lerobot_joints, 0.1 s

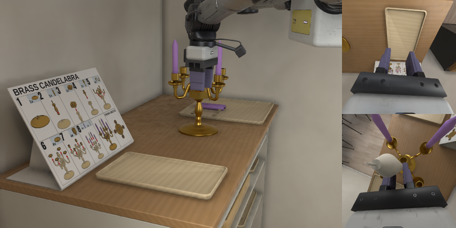R joints 79 73 -82 122 120 -67 -59, 390 -252 1218, -13 63 -77, 98 18 -3, 20. L joints 94 54 -110 128 81 -76 -132, 400 227 1132, 1 0 -100, 44 90 0, 38. Torso joints 524. Base. Camera 431 1236 1321, 5 -96 -26, -100 -5 1
{"right_j1.pos": 78.7, "right_j2.pos": 73.4, "right_j3.pos": -82.4, "right_j4.pos": 122.1, "right_j5.pos": 119.7, "right_j6.pos": -66.7, "right_j7.pos": -58.9, "right_grip.pos": 21, "left_j1.pos": 94.1, "left_j2.pos": 54.2, "left_j3.pos": -109.6, "left_j4.pos": 127.8, "left_j5.pos": 81.2, "left_j6.pos": -75.5, "left_j7.pos": -131.6, "left_grip.pos": 41, "t1.pos": 524.3, "forward.pos": 0.0, "left.pos": 0.0, "turn_left.pos": 0.0}

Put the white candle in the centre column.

{"right_j1.pos": 78.5, "right_j2.pos": 70.5, "right_j3.pos": -82.0, "right_j4.pos": 122.6, "right_j5.pos": 118.0, "right_j6.pos": -65.0, "right_j7.pos": -57.3, "right_grip.pos": 0, "left_j1.pos": 94.1, "left_j2.pos": 54.2, "left_j3.pos": -109.6, "left_j4.pos": 127.8, "left_j5.pos": 81.2, "left_j6.pos": -75.5, "left_j7.pos": -131.6, "left_grip.pos": 41, "t1.pos": 524.3, "forward.pos": -0.1, "left.pos": 0.0, "turn_left.pos": 0.0}
